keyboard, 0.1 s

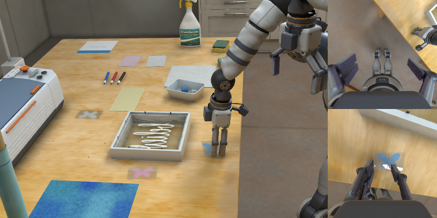R 109 751 1101, -9 99 5, -6 -5 100, 46. L 288 466 930, 0 100 0, -57 0 82, 120. Camera 773, -4 48 87, 100 8 0

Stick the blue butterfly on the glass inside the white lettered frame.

R> d1 r1 s2 k1 e2 l3 x1
